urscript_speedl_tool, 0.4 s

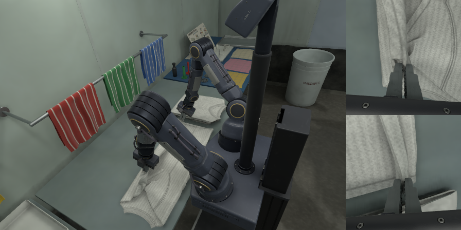R -35 896 1104, -33 93 17, -81 -37 45, 4. L -218 805 634, -20 97 11, 85 23 -47, 3. Base. Camera 1772, -7 61 79, 99 11 0

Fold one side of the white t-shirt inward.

speedl(in_tool([-0.002, -0.032, 0.010, -0.16, -0.01, -0.02]), a=5) # right
rq_move(255) # right
speedl(in_tool([-0.002, 0.099, 0.059, 0.09, -0.01, 0.00]), a=5) # left
rq_move(255) # left
set_base([0.000, 0.000, 0.000])
